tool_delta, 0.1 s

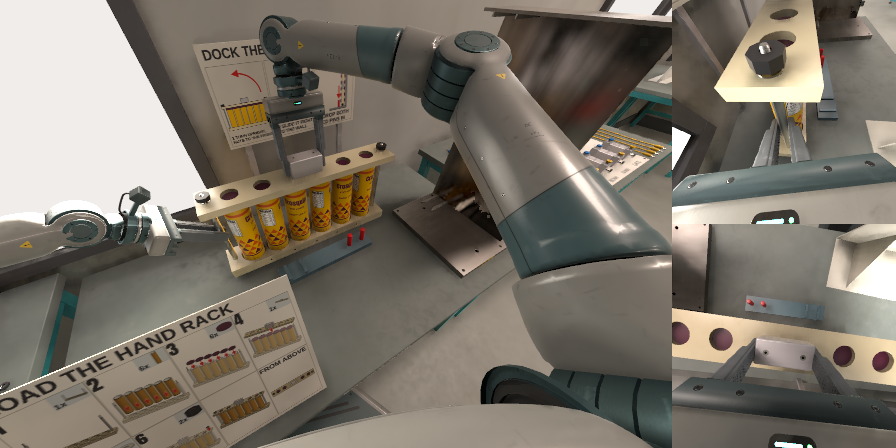R -83 334 519, 8 98 -16, -87 -1 -49, 90. L -308 465 392, 57 67 48, 65 0 -76, 16. Base. Camera 623, 0 74 68, 100 0 0

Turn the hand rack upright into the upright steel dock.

R511510460494499502490 L530494453499495503485 B500500500
